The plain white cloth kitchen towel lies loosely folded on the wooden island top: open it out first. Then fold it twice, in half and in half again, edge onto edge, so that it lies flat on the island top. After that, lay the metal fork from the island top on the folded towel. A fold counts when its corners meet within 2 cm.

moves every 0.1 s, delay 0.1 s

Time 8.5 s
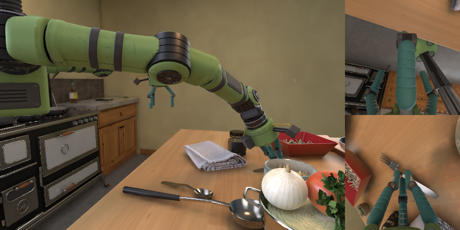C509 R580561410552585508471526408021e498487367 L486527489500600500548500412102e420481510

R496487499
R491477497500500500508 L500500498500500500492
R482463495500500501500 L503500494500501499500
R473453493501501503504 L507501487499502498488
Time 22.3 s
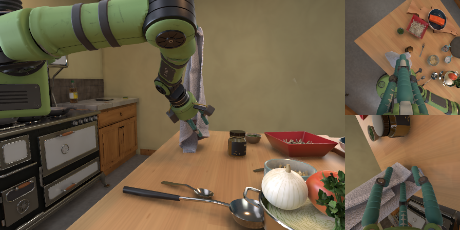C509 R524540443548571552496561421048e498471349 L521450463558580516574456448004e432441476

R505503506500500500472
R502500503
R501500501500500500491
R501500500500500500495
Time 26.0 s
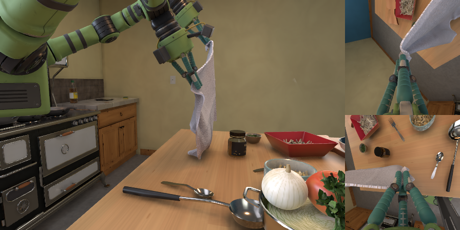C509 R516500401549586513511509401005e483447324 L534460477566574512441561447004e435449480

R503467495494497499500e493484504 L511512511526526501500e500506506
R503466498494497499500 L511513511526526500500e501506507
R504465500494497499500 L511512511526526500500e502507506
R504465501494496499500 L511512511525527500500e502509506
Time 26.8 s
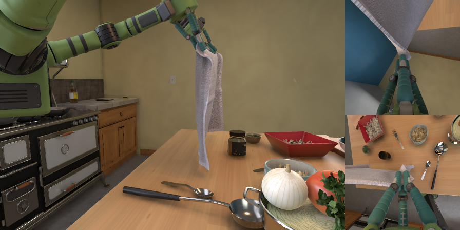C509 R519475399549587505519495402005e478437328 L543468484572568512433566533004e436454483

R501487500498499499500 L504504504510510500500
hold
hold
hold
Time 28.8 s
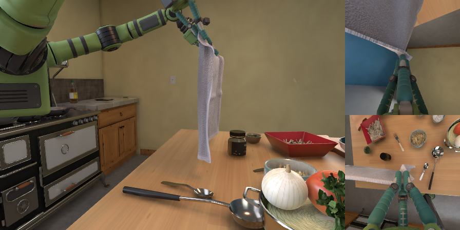C509 R520470399550586504520492402005e478435330 L544470486574567510439560552004e436456483

hold
hold
hold
hold
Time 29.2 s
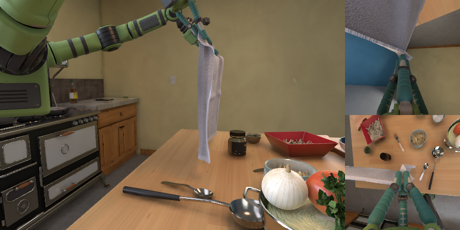C509 R520470399550586504520492402005e478435330 L544470486574567510439560552004e436456483

hold
hold
hold
hold
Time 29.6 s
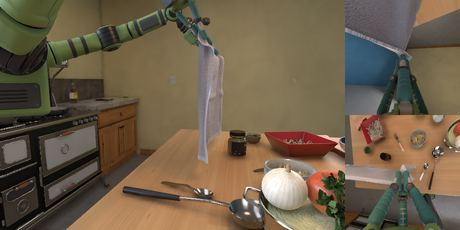C509 R520470399550586504520492402005e478435330 L544470486574567510439560552004e436456483

hold
hold
hold
hold
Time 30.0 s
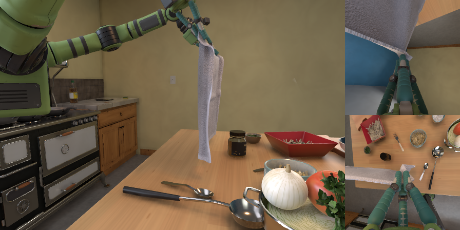C509 R520470399550586504520492402005e478435330 L544470486574567510439560552004e436456483

hold
hold
hold
hold
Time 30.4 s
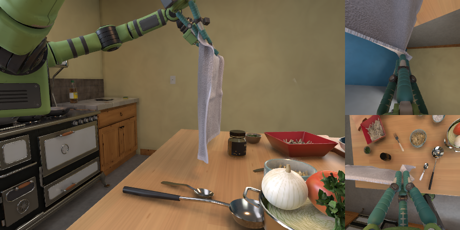C509 R520470399550586504520492402005e478435330 L544470486574567510439560552004e436456483

hold
hold
hold
hold
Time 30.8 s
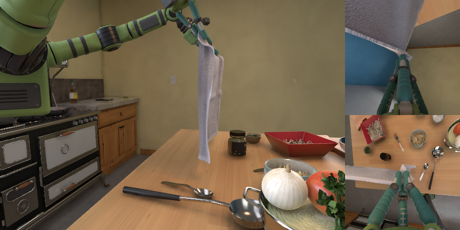C509 R520470399550586504520492402005e478435330 L544470486574567510439560552004e436456483

R500501500 L501501501500501500500
R501511503 L501507504497503499500
R500523507499499500500 L501516507494505498500
R492538511 L494530512493506500500
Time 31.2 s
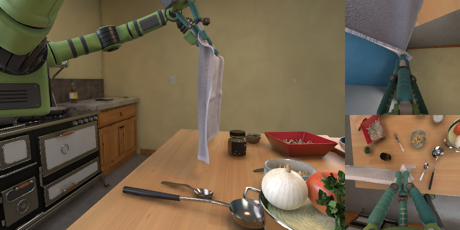C509 R520470400550586504520492402005e478435330 L544471486574567509440560552004e436457483

R483549515500498501500e508507504 L485541515493506503500
R471553515e507505505 L472548515496504506500
R461553514501499502500 L462549514498502508500
R454550513500500503500 L455549512501501508500
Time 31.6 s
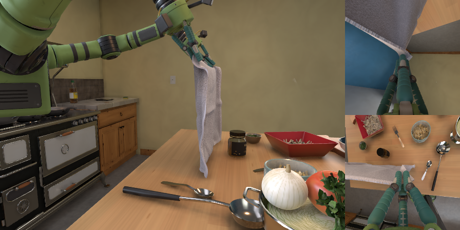C509 R515486404550587504522492403005e481437332 L541483491573568499442563551004e432464495

R452549512499500503500 L452548512501500507500e463518540
R452548513499500504500 L452548513501500507500e461516536
R453548513498500504500 L452549514501500507500
R454547514498501505500e509499543 L453548514501500507500
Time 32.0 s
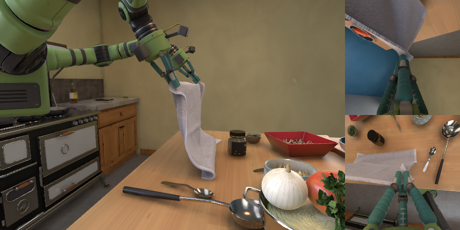C509 R499503408548588503522492403005e484438339 L525500495567574500437557552004e419471509

R453547513e508501549 L453548513501500507500
R453547513499501504500e507505554 L452548513501500507500
R453547513499500504500e506511557 L452548513502500507500
R453545513500500504500e504515559 L451548513502500506500
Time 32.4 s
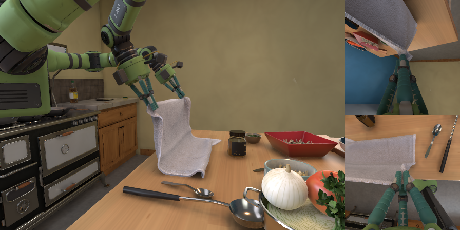C509 R483520413544590501521491403005e486438356 L509516500562579501433552553004e406477518

R454544513501500504500e501520559 L452547513502500505500
R454542513502499503500e498523559 L451546513
R454541513503499503500e494527558 L451545513502499501500
R454540512504499502500e490530558 L450544513
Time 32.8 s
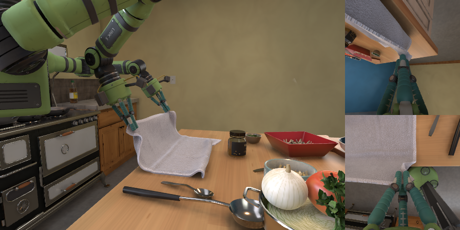C509 R467535418540592501521492403005e487445378 L492533505557582504430546554004e393483524

R456538512505499502500 L452543513502499500500
R463532510504499502500 L459536511
R471525508503499502500 L469528508501500501500
R483515504 L482516504501500501500
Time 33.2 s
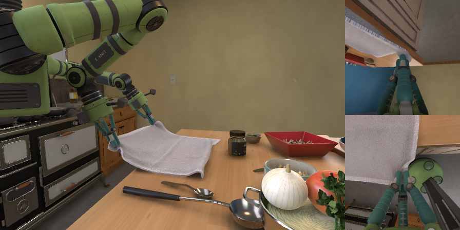C509 R452549423538592506522497403005e483456397 L475548510557582506429546554004e377488526

R493507501501500501500
hold
hold
hold
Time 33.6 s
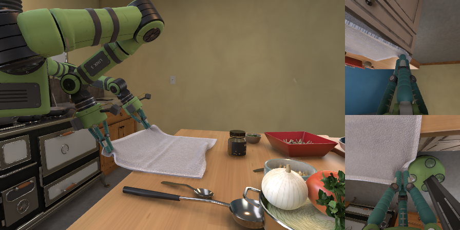C509 R447553424537592508523499403005e481460402 L471552511556582507429545554004e373488526

L500500501
hold
L500500501
hold
L500500501
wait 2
R501488500499500502500 L503488500
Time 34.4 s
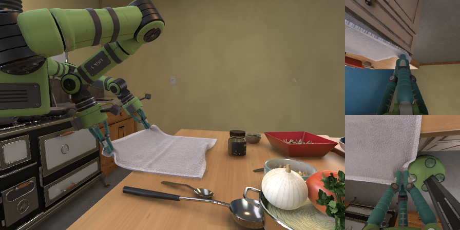C509 R447553424537592508523499403005e481460402 L471552511556582507429545554004e373488526

R503476499498500504500 L506474499500500501500
R507458498496501507500e511467463 L511453498500500502500
R509446497495501509500e511462453 L513439496499500504500
R510437497495501508500 L515430495499500504500
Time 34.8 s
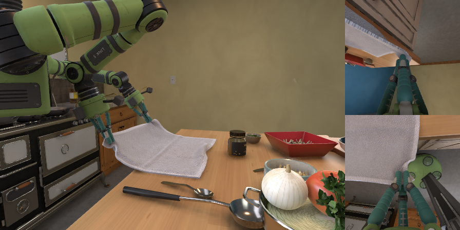C509 R449543424532594504522497402005e483455396 L473541511555583506428544554004e374486526

R510433497497500506500 L514427495499500504500
R511430497501499501500 L514427496499500503500
R511428497504498498500 L513427497499500503500
R512428496505499496500 L513427496e525467493
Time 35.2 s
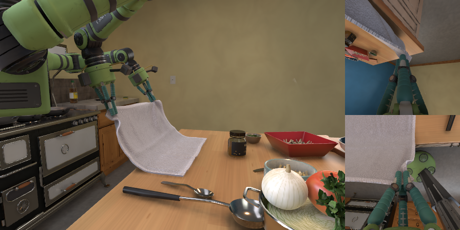C509 R453519423527596503522497403005e485441378 L478516509552585505426541553004e381477526

R512428495505499496500 L513426496500500502500
R513427495505499496500 L514426496500500501500
R516428494505499496500 L517429495
R526436492504500495500e491489462 L526437493499500499500
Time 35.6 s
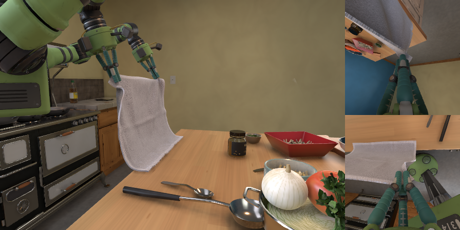C509 R457494421531595510524502403005e482432362 L483490508550587505425540553004e390466523

R538449488502501495500e496498463 L538450490499500497500
R552475485500501495500e505511466 L552476485499501495500
R563500482498501495500e514523468 L563501482499501493500
R569517480497501495500e517529470 L569519481499501492500
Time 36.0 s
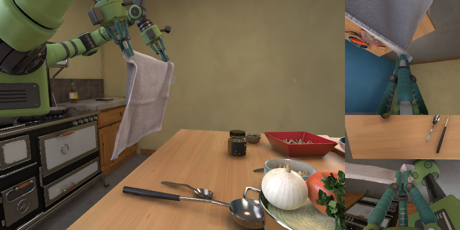C509 R470478417536592512524503403005e481431349 L496474504553585502427544553004e403457516

R571525480496502495500e516531472 L569526482498500491500
R567531481496502496500e514532475 L565532483498500491500
R561538482496501498500e513534478 L559538484498500491500
R555546484497501499500e512535481 L553546485499501491500
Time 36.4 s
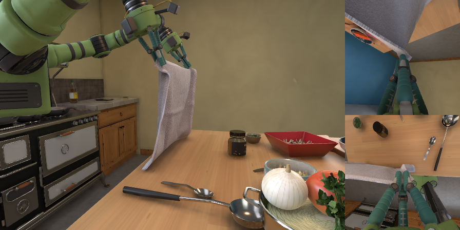C509 R494487410540591507522498402005e486442339 L520484497560580500432551552004e418460508

R551553485497500501500e510533484 L549553486499501491500
R547558486497500502500 L546559488499500491500
R544561488497500502500 L543561489499500492500
R536565490 L534565491499500494500
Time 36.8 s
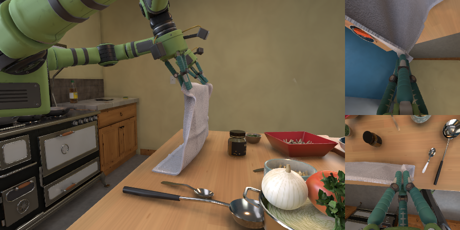C509 R512505405538592504522495403005e490453333 L537502492567574498437558551004e429470500

R526567492498500500500 L525567493
R516560494 L515560496
R509548497 L509547498
R504529499 L504527500
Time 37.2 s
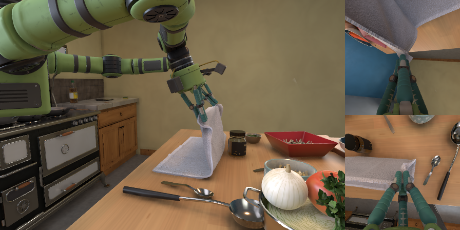C509 R521526402537593502522493403005e493464332 L546524489570571497439561551004e435483492

L501512500
hold
hold
hold
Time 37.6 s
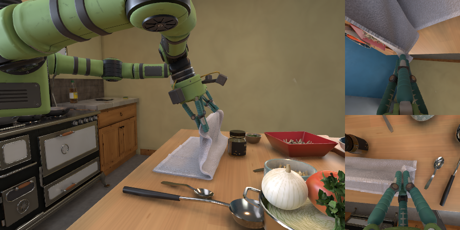C509 R522531402538593502522493403005e493468332 L547528489570571498440561551004e437487490

R500501500
hold
hold
hold
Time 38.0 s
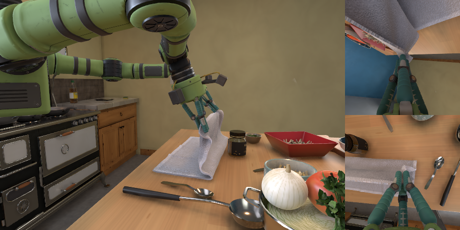C509 R522532402537593502522493403005e493468332 L547529489570571498440561551004e437487490

hold
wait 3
R493502503498500497500 L496504503501500502500
R484505507495501493500e505495518 L490508506503500506500
R472510512492502488500e509495535 L483514509504501510500e500495503
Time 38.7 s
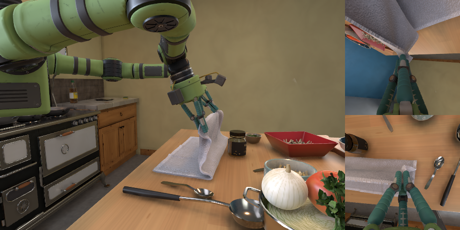C509 R521532402539592501522492403005e494468332 L546529489569572498439560551004e436487490

R465512516489504484500e511494554 L478519512506501513500
R461517518488504482500 L475523514506501515500
R461520518488504482500 L473527514506501516500
R464526516490504483500 L473531514506501515500
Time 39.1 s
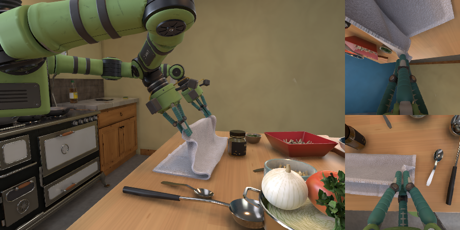C509 R508537408555582488515476404005e497466349 L538536493557582503431546555004e436486491

R467531514491505485500e495521576 L473535512506501514500
R471535513493505486500e489523572 L474537511505500512500
R475535511494504487500e484525565 L477536510504500510500
R482532508e487527543 L483533508503500507500
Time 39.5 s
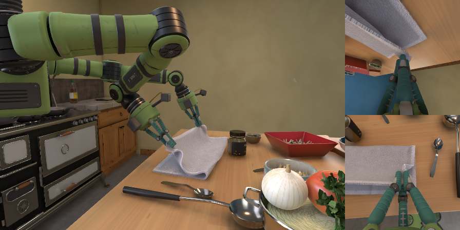C509 R497548413569569476503464407005e496473376 L529548498543590508425531558004e435488492

R490528504498501496500e491523523 L490529504
R496522501 L496521501
R499517499 L499517499
R499510499 L500509500
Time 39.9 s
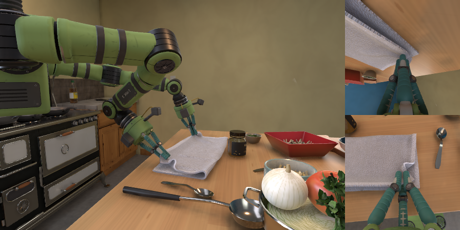C509 R494557415572564473500461408005e493481387 L525558499539592509424527559004e434493492

hold
hold
hold
R500500500 L500500500
hold
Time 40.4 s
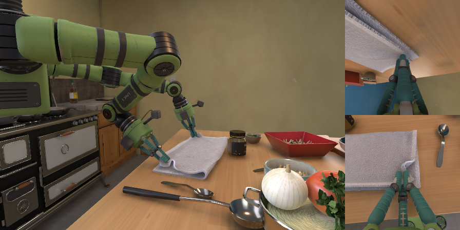C509 R493559414572564473500461408005e492483388 L525559499539591509424527559004e434494492

R502498501 L501499501
R503497502 L502498502
R506498503 L504497503
R507499503 L505499503
R507502502 L504501503
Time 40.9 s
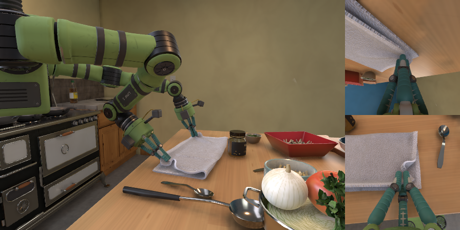C509 R494558415572564473500461408005e493482388 L526559500539591509424527559004e435494491

R505503502 L503504502
R503503501 L502503502
hold
hold
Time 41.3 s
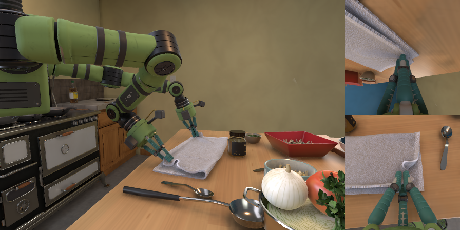C509 R496559416572564473500461408005e493483387 L527560500539592509424527559004e436494488

hold
R503491499502500502500 L503491499500500498500
R507480497503500505500 L506479498500501496500
R513464495505500509500 L511462497500501493500
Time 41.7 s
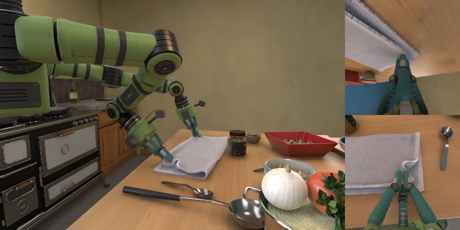C509 R497558416571565474501462407005e493482387 L528558500540591509424528559004e436494488

R516454494506499512500 L514450494500501491500
R519447493508499514500 L516443493500501490500
R521446492508499514500 L518442492500501489500e496474509
R524447491507499513500e499465442 L522444492500500487500
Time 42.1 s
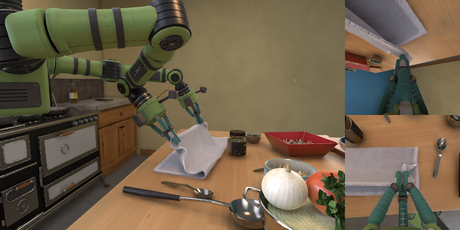C509 R503542414561577480506470405005e497469372 L533541499550586509428536560004e434488493

R528449490506499511500e495471447 L525447491501500485500
R531450490506499510500e493478451 L529449491502500484500
R533456489506499510500e492486458 L532455490503500483500
R535479489505499508500 L534477489503500483500
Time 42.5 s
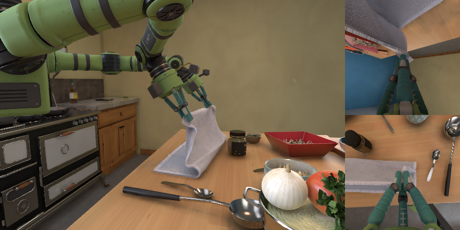C509 R512524410549586487511479403005e496459352 L541522495564576510435547560004e435480494

R536506489503500506500 L534504489503500483500
R529532491501500503500 L527531493502500485500
R518546496500500500500 L517545498502500490500
R493544505497500493500 L495545505501500502500
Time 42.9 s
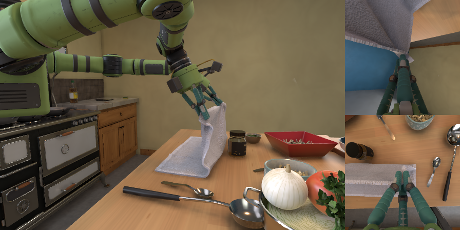C509 R524526407543590491513484402005e495460344 L552524492577562512445556562004e438483488

R470535512494500487500 L475537511500499513500
R454527516492501484500e506507551 L462530515499499520500
R451525517492501484500 L458529516499499523500
R457527515492501486500 L462531514499499521500
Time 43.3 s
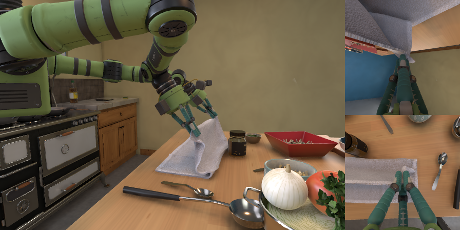C509 R514538410555582485509476403005e497466353 L545537495568572512437548561004e437488490

R464531512492501488500 L467533512498499519500
R470533510493501489500 L472535510498499517500
R473533508493501490500 L475534508498500515500
R480529507 L482531506499500511500
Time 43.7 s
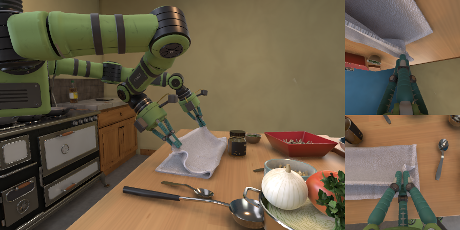C509 R502549415567571476503466406005e497473374 L533549500550586511428534560004e435490491

R487526504 L488528503
R494520501499500499500 L494522501500500502500
R498516499 L498517500
R499509500500500500500 L499510501
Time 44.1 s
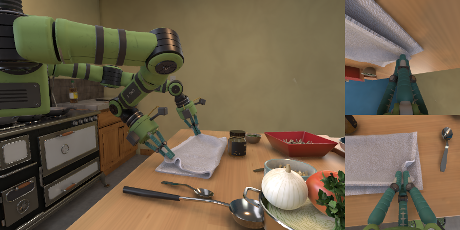C509 R497558416570567474501462407005e494482384 L529558501544589511425529560004e436494489

hold
hold
hold
hold
R505491497502500502500 L504491498499500499500
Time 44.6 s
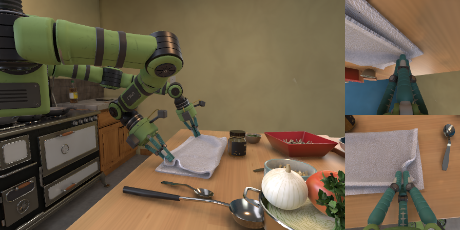C509 R497559416569567474501463407005e494483384 L529560501544589511425530560004e436496489

R511480495504499505500 L507479496499500497500
R518464491506498509500e512462458 L513462493498500493500e498481510
R523453488508498513500e510455443 L516450491498500491500
R524445488510497515500e505455434 L517442490497500490500
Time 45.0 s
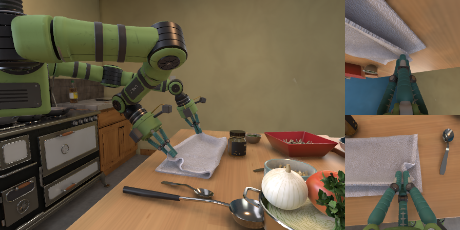C509 R500553415566572477504466406005e496477377 L531554500547588510426533559004e435493491

R522442489510497515500e500461430 L515439491496501490500
R517440491509497512500e494467442 L511437493497501491500
R511439493507498509500e491472454 L507436496497501492500
R505438496505499507500e489473467 L502435498498501494500
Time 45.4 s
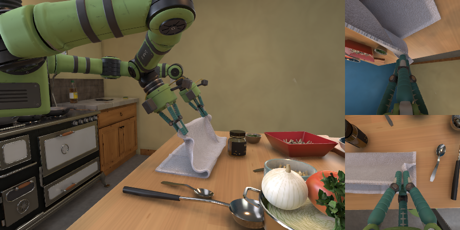C509 R508533411553584489512479403005e497463354 L537533496557582506431544558004e434484494

R500438498504499507500e489475474 L498435500498501495500
R498437498504499507500e488476480 L496434500498501495500
R499442498505499506500e488478482 L497439500498500495500
R507464495505500506500e492490483 L504462497498501494500
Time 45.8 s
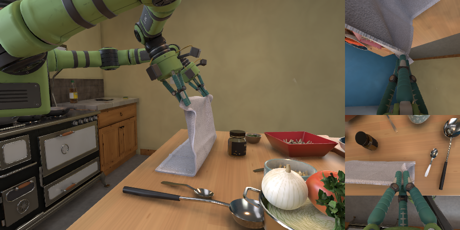C509 R509511410545589495516486402005e493454344 L537510496563578503435550558004e431474498

R517493492504500506500e498506483 L513492494498501493500
R525524491503500505500e504521484 L521525493498501494500
R528546491502499504500e506527487 L524547493498501495500
R525557492e506527490 L521560495498501496500
